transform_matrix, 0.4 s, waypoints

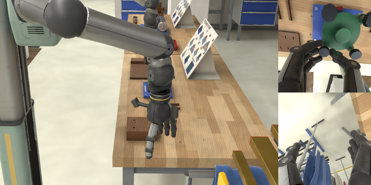R 477 -413 191, 1 3 -100, 43 90 3, 122, tips 0 -71 144, 23 69 147, 0 69 147, -23 69 147. L 467 446 148, 0 0 -100, 5 -100 0, 22, tips 0 19 145, 23 -13 145, 0 -20 147, -23 -11 145. Base. Camera 416 -1407 806, 0 91 -41, 100 1 1
right matrix: -0.903 0.430 0.011 0.477 0.430 0.903 0.025 -0.413 0.001 0.028 -1.000 0.191; gripper: 0.122; thumb: 0.000 -0.071 0.144; index: 0.023 0.069 0.147; middle: 0.000 0.069 0.147; ring: -0.023 0.069 0.147
left matrix: 0.999 0.045 0.002 0.467 0.045 -0.999 -0.003 0.446 0.002 0.003 -1.000 0.148; gripper: 0.022; thumb: 0.000 0.019 0.145; index: 0.023 -0.013 0.145; middle: 0.000 -0.020 0.147; ring: -0.023 -0.011 0.145
base: 0.000 0.000 0.000

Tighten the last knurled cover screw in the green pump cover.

right matrix: -0.898 0.441 0.007 0.477 0.441 0.897 0.016 -0.413 0.001 0.018 -1.000 0.191; thumb: 0.000 -0.070 0.145
left matrix: 0.973 -0.233 0.001 0.467 -0.233 -0.973 -0.003 0.448 0.002 0.003 -1.000 0.148; gripper: 0.006; thumb: 0.000 0.012 0.143; index: 0.023 -0.013 0.146; middle: 0.000 -0.011 0.144; ring: -0.023 -0.012 0.146
